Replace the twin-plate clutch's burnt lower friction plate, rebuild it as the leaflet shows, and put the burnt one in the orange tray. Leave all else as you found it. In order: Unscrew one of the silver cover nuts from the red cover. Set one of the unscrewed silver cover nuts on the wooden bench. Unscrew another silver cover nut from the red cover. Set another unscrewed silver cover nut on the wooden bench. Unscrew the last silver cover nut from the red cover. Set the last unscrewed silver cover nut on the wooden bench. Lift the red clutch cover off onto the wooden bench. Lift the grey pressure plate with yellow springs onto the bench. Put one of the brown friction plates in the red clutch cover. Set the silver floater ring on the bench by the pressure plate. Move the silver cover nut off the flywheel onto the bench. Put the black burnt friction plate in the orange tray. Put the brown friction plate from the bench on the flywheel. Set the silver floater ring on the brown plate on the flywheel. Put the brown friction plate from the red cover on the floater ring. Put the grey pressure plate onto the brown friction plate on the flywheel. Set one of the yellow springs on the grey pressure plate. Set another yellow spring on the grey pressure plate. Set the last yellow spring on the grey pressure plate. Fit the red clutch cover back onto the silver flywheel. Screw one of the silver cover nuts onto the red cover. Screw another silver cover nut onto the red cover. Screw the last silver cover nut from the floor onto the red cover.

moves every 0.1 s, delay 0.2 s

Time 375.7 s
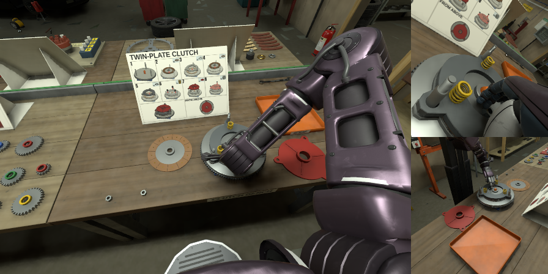C551 R519624327500600506528495596060t510503604i517575606m503575605r488600598l482533550e558535318 E487552

R499504499499500500500
R500504499
R500503499
hold
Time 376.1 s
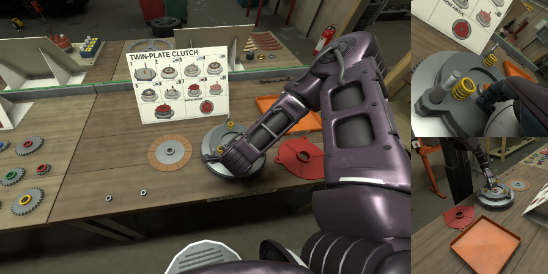C551 R519626327500600505528496596060t510503604i517575606m504575605r488600598l482533550e558537319 E487552

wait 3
Rt502514500i500488500m500501500
Rt503522501i501490501m500499500
Rt503521500i501491501m500490500
Rt503519499i502493501
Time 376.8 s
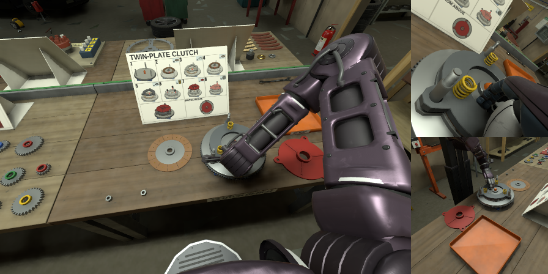C551 R519626327500600505528495596056t510506604i517573606m504575605r488600598l482533550e557537319 E487552

Rt504525496i502492501
Rt504526495i502491500
hold
Rt503526494i500490499m500496500
